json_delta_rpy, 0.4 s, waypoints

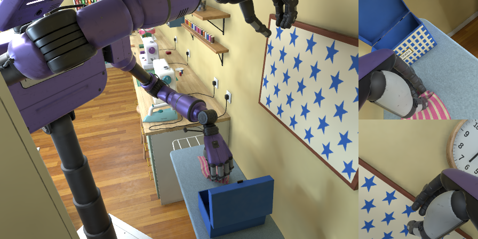R 789 507 1717, 37 37 -85, 60 60 53, 31, tips 26 54 218, 37 110 219, 7 110 219, -22 111 213, -48 114 191. L 588 439 906, 1 3 -100, -71 70 1, 6, tips 26 -64 217, 37 -101 220, 7 -93 219, -22 -99 213, -48 -102 191. Camera 1003 -496 1944, -47 70 -54, 85 52 -6

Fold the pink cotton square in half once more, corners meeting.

{"right": {"position": {"x": 0.2, "y": 0.4, "z": -0.1}, "thumb": {"thumb_x": 0.0, "thumb_y": -0.2, "thumb_z": 0.0}, "middle": {"middle_x": -0.1, "middle_y": 0.7, "middle_z": -0.3}, "ring": {"ring_x": -0.1, "ring_y": -0.4, "ring_z": -0.3}, "little": {"little_x": 0.0, "little_y": -0.6, "little_z": 0.0}}, "left": {"position": {"x": -6.6, "y": 5.0, "z": -3.7}, "rotation": {"roll": 0.5, "pitch": 0.4, "yaw": -0.1}, "grip": 0.00, "thumb": {"thumb_x": 0.1, "thumb_y": -7.8, "thumb_z": 0.4}, "index": {"index_x": 0.0, "index_y": 10.1, "index_z": 0.1}, "middle": {"middle_x": 0.0, "middle_y": 5.5, "middle_z": 0.1}, "ring": {"ring_x": 0.0, "ring_y": 8.2, "ring_z": 0.1}, "little": {"little_x": -0.1, "little_y": 8.3, "little_z": 0.0}}}
